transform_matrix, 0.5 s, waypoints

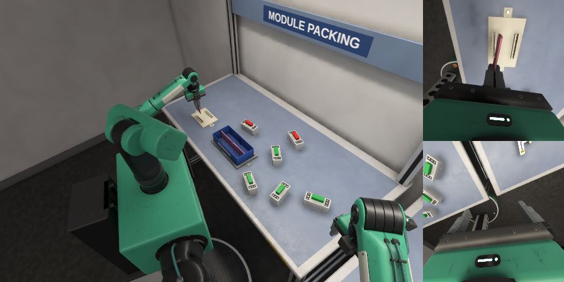R 479 -293 1142, 0 0 -100, 0 -100 0, 110. L 305 706 986, 0 0 -100, 99 11 0, 2. Base. Camera 164 -424 1844, 11 69 -71, 94 -30 -15
right matrix: 1.000 0.000 -0.002 0.479 0.000 -1.000 -0.002 -0.293 -0.002 0.002 -1.000 1.142; gripper: 0.110
left matrix: -0.113 0.994 0.003 0.305 0.994 0.113 -0.001 0.706 -0.002 0.002 -1.000 0.986; gripper: 0.002
base: 0.000 0.000 0.000

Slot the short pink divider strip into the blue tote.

right matrix: 1.000 0.000 -0.001 0.479 0.000 -1.000 -0.002 -0.293 -0.001 0.002 -1.000 1.142
left matrix: 0.247 0.969 -0.001 0.323 0.969 -0.247 0.001 0.643 0.001 -0.001 -1.000 1.001; gripper: 0.000
